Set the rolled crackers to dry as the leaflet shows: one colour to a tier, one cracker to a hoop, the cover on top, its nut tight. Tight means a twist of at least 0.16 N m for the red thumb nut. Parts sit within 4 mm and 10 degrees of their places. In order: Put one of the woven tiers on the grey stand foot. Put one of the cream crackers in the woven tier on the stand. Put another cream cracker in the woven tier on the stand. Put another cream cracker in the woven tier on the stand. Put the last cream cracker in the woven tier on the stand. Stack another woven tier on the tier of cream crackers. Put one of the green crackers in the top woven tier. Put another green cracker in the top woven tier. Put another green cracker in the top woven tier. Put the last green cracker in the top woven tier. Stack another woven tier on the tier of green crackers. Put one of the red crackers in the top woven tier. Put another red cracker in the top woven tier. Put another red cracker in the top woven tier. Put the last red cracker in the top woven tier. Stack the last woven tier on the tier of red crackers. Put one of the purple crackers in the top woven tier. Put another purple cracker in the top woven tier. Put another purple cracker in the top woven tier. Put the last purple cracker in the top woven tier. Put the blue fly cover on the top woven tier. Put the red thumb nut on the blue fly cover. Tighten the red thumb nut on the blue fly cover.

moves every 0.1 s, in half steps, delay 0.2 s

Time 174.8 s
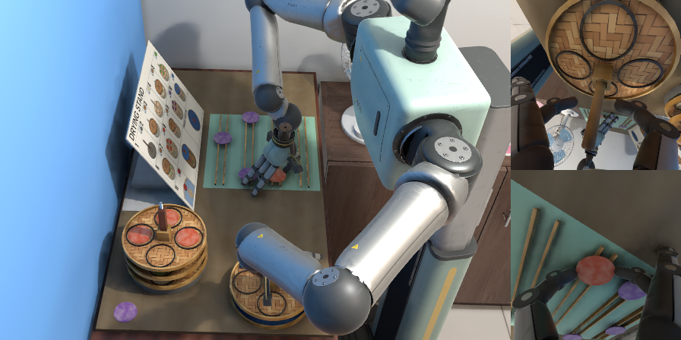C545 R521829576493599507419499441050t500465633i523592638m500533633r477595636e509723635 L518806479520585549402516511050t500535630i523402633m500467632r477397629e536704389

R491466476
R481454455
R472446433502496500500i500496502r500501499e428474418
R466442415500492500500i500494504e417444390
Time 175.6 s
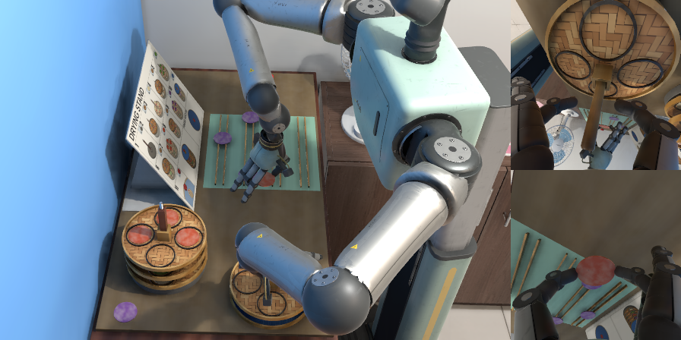C545 R511811554494600507422500437050t500465632i523585642m500533633r477587641e490711611 L518806479520585549402516512050t500535630i523402633m500467632r477397629e536704389

R467436401498496498500i500499500e488430408
R463438403498496500500e496428416
R459442401e500444422
R455444399500502498500e502460430
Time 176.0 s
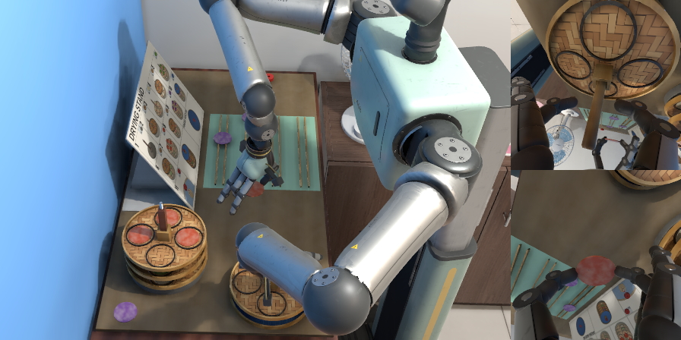C545 R504798532494600507425500434050t500465632i523582643m500533633r477587641e484694589 L518806479520585549402516512050t500535630i523402633m500467632r477397629e536704389

R451446399498506498500e508464428
R449452403498510500500e514456426
R443456403498514500500e516464424
R434466410498518500500e514486426
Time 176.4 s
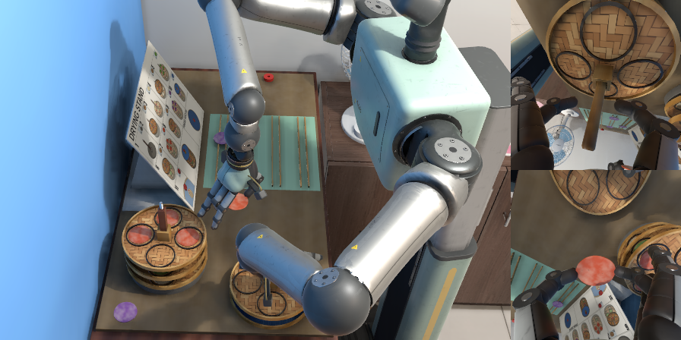C545 R493786510495600506423500436050t500465632i523582643m500533633r477587641e484683572 L518806479520585549402516512050t500535630i523402633m500467632r477397629e536704389

R420482418498522500500e512506428
R406502434498524500500e510522430
R403526453498522500500e506542438
R401548471498518500500e504558442
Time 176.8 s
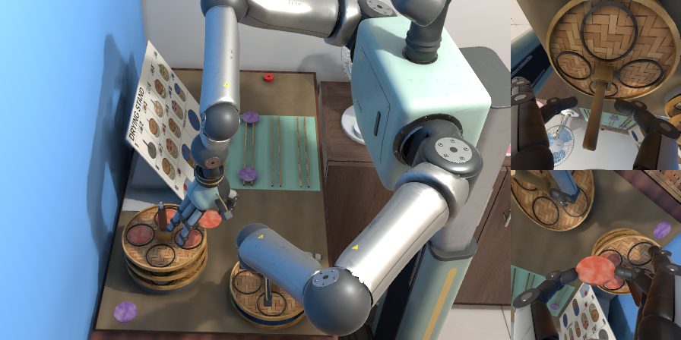C545 R477781491497600507415501448050t500465632i523582643m500533633r477587641e488679555 L518806479520585549402516511050t500535630i523402633m500467632r477397629e536704389

R414560486498514502500e505566448
R428564494
R452560499498504502500
R474550505
